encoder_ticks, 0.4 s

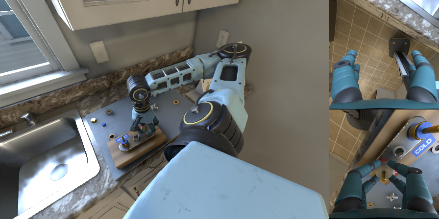R joints 48 97 -57 141 -93 81 -146, 303 -315 100, 0 0 -100, 98 21 0, 12, tips 19 -14 130, 19 14 130, -19 16 131, -19 -16 130. L joints 4 120 21 117 -52 97 -56, 350 321 330, 0 0 -100, 0 -100 0, 112, tips 19 66 131, 19 -66 131, -19 -66 131, -19 66 131. Torso joints 777. Base. Head -63 47. Camera 88 -71 563, 31 -61 -73, -89 -45 0
2595,3155,1401,3656,985,2966,384,12,19,-14,130,19,14,130,-19,16,131,-19,-16,130,2094,3412,2287,3376,1459,3146,1406,112,19,66,131,19,-66,131,-19,-66,131,-19,66,131,777,0,0,2048,1332,2583

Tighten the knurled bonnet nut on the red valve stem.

2587,3159,1413,3659,988,2965,966,0,18,-4,126,19,-2,124,-19,-2,123,-19,2,123,2096,3410,2286,3377,1458,3147,1406,112,19,66,131,19,-66,131,-19,-66,131,-19,66,131,777,0,0,2048,1333,2583
